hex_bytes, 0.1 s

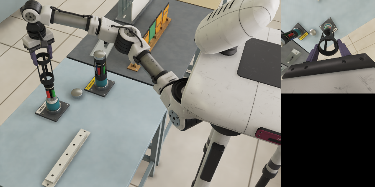R -363 882 1028, 0 100 0, -73 0 -68, 58. Base. Camera 1205, 3 72 69, 100 -5 0

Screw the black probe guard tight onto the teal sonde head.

8077FD8498008008008F0800800800
